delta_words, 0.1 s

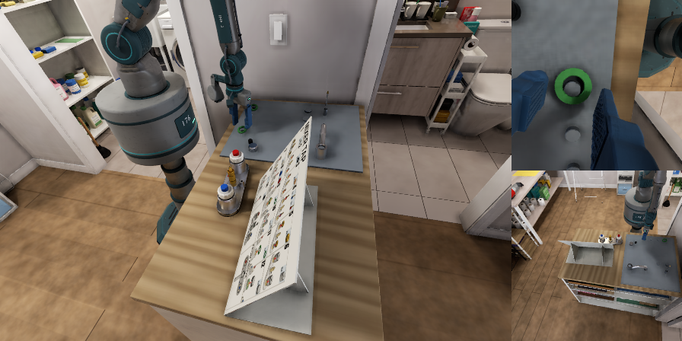R -125 567 874, -9 99 5, -87 -11 48, 47. Base. Camera 615, -6 70 71, 100 8 0

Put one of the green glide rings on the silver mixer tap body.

R right 1 tipaway 0
